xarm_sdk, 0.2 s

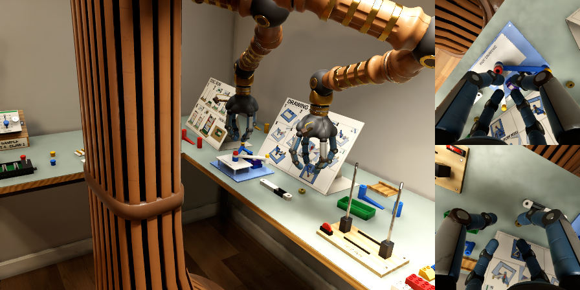R 442 -233 149, 0 0 -100, 44 90 0, 60, tips 0 -40 179, 39 0 179, 0 40 179, -40 0 179. L 419 124 144, 0 0 -100, 10 99 0, 26, tips 0 22 179, 22 0 178, 0 -23 179, -22 0 179. Base. Camera -525 -964 652, 57 74 -36, 80 -59 4
right.set_servo_cartesian([441.9, -232.6, 148.9, -179.9, 0.1, 153.7])
right.set_gripper_position(262)
right.move_thumb(0.0, -40.1, 179.1)
right.move_index(39.4, -0.2, 178.7)
right.move_middle(-0.3, 39.7, 178.8)
right.move_ring(-40.1, 0.3, 179.1)
left.set_servo_cartesian([419.2, 123.7, 144.0, -179.9, 0.0, 174.1])
left.set_gripper_position(111)
left.move_thumb(0.0, 22.1, 178.7)
left.move_index(22.1, 0.4, 178.5)
left.move_middle(0.1, -23.0, 178.9)
left.move_ring(-21.7, 0.4, 178.6)
base.move(0.0, 0.0, 0.0)

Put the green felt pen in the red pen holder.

right.set_servo_cartesian([443.0, -232.2, 148.5, -179.8, 0.0, 153.7])
right.move_thumb(0.0, -39.8, 179.3)
right.move_index(39.5, -0.3, 178.6)
right.move_middle(-0.3, 39.8, 178.7)
right.move_ring(-39.9, 0.5, 178.4)
left.set_servo_cartesian([465.8, 141.7, 181.6, -179.7, 0.0, 171.4])
left.set_gripper_position(93)
left.move_thumb(0.0, 19.7, 177.6)
left.move_index(19.2, 0.4, 177.0)
left.move_middle(0.1, -19.1, 177.4)
left.move_ring(-18.8, 0.4, 177.1)
base.move(0.0, -0.1, 0.0)
